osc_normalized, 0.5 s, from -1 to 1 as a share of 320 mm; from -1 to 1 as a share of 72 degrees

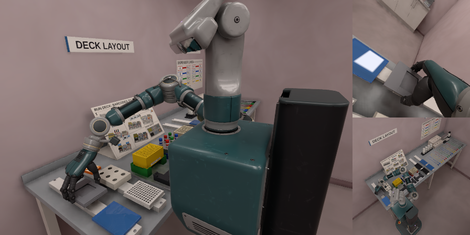R 497 86 69, 0 0 -100, 0 100 0, 80, tips 16 2 124, 24 96 125, 6 96 125, -10 41 58, -21 40 53. Base. Camera -66 356 489, 52 -80 -30, -84 -54 -4

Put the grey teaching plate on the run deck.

[-0.001, 0.004, 0.169, 0.000, 0.000, 0.000, -0.35, 0.000, 0.000, 0.000, 0.000, 0.000, 0.000, 0.000, 0.000, 0.000, -0.001, 0.003, -0.003, -0.001, 0.004, -0.004, 0.000, 0.000, 0.000]
